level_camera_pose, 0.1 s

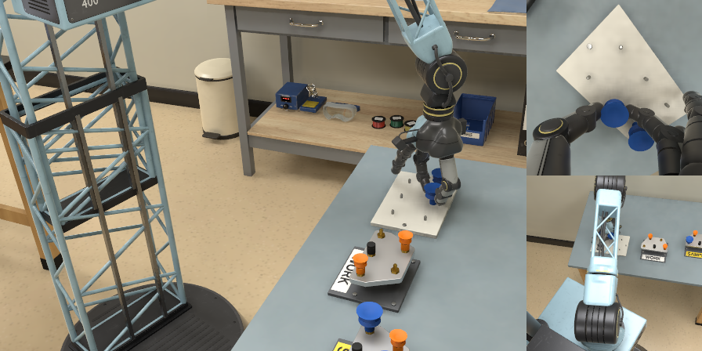R 298 812 1226, 0 100 0, -34 0 94, 29, tips 0 -27 175, 30 109 169, 0 25 178, -30 108 170. Camera 1709, -4 52 85, 100 8 0
R575703557500600500466500594029t500500500i500500500m500500500r500500500

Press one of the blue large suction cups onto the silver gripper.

R575703557500600500466500594015t500517494i500492505m500474490r500493504
